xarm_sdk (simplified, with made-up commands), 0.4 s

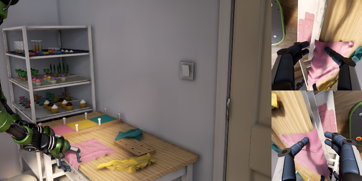R 324 -186 781, 50 -4 -87, -85 20 -49, 42, tips 0 -30 145, 12 29 146, -12 29 147. L 325 9 782, 51 0 -86, 86 10 50, 42, tips 0 30 145, 12 -29 146, -12 -29 146. Base. Camera -134 -1303 1383, 59 78 -21, 80 -60 -3
right.set_servo_cartesian([323.5, -185.6, 781.3, -150.4, 4.0, -101.2])
right.set_gripper_position(280)
right.move_thumb(0.0, -29.8, 145.4)
right.move_index(11.5, 28.7, 146.4)
right.move_middle(-11.5, 29.1, 146.6)
left.set_servo_cartesian([325.3, 8.6, 782.1, 149.8, 3.0, 94.8])
left.set_gripper_position(280)
left.move_thumb(0.0, 30.0, 145.5)
left.move_index(11.5, -28.7, 146.3)
left.move_middle(-11.5, -28.6, 146.4)
base.move(0.0, 0.0, 0.0)

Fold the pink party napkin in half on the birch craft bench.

right.set_servo_cartesian([324.1, -185.0, 779.6, -150.4, 4.0, -101.2])
right.set_gripper_position(283)
right.move_thumb(0.0, -30.6, 145.0)
right.move_index(11.5, 29.1, 146.5)
right.move_middle(-11.5, 29.4, 146.4)
left.set_servo_cartesian([325.3, 8.3, 780.0, 149.8, 3.0, 94.8])
left.set_gripper_position(281)
left.move_thumb(0.0, 29.3, 145.3)
left.move_index(11.5, -29.0, 146.3)
left.move_middle(-11.5, -28.4, 146.5)
base.move(-0.1, 0.0, 0.0)
